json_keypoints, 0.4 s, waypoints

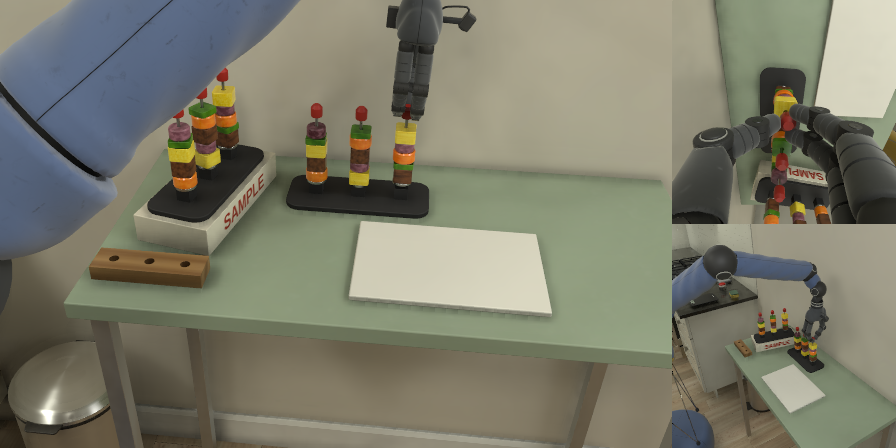R 752 -676 187, -3 6 -100, -99 10 4, 6, tips 0 -15 176, 15 15 178, -15 12 177. Base. Camera -336 -565 674, 83 0 -56, 1 -100 1
{"arm": {"points": [756.4, -683.7, 306.3, 765.1, -677.5, 186.1, 739.3, -675.0, 187.1], "thumb": [0.0, -14.7, 175.9], "index": [15.2, 15.3, 178.4], "middle": [-15.2, 12.0, 176.6]}, "base": [0.0, 0.0, 0.000]}

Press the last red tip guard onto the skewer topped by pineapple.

{"arm": {"points": [758.5, -683.6, 292.3, 764.1, -677.3, 172.2, 744.2, -675.3, 173.1], "thumb": [0.0, -9.9, 174.0], "index": [15.2, 9.5, 176.2], "middle": [-15.2, 9.1, 175.6]}}
